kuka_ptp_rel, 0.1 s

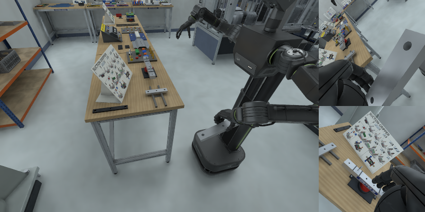R joints -65 71 92 126 88 -80 17, 361 -441 1209, 0 0 -100, 100 0 0, 81, tips 13 -10 103, 18 89 104, 3 89 105, -11 90 102, -24 88 86. L joints 70 76 -71 92 121 -81 -77, 447 356 1083, 0 0 -100, 0 100 0, 35, tips 12 -16 105, 18 -63 105, 4 -63 105, -11 -59 102, -23 -58 92. Torso joints 828. Base. Camera 848 709 1595, -19 -71 -67, -97 24 2

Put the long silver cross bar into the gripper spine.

R: PTP_REL {A1 0.01, A2 0.01, A3 0.02, A4 0.06, A5 -0.01, A6 -0.03, A7 0.06}
L: PTP_REL {A1 -0.02, A2 0.02, A3 0.00, A4 -0.03, A5 0.03, A6 -0.01, A7 -0.06}
L: GRIP(19.7)
SET_base({forward 2.6, left -6.1, turn_left 0.01})
